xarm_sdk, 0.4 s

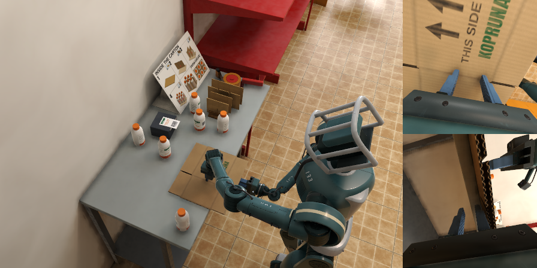R 437 -106 830, 100 -3 0, 0 0 100, 24. L 528 -28 884, 0 0 -100, -100 3 0, 49. Base. Camera 194 862 2432, 25 -57 -78, -92 -39 -1
right.set_servo_cartesian([436.5, -105.8, 830.1, 89.9, 0.2, 88.3])
right.set_gripper_position(185)
left.set_servo_cartesian([528.1, -27.8, 884.2, 179.8, 0.0, -91.9])
left.set_gripper_position(380)
base.move(0.0, 0.0, 0.0)

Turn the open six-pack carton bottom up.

right.set_servo_cartesian([434.9, -105.7, 835.2, 89.9, -0.3, 88.3])
left.set_servo_cartesian([528.1, -27.8, 884.1, 179.8, 0.0, -91.9])
base.move(0.2, 0.0, 0.0)
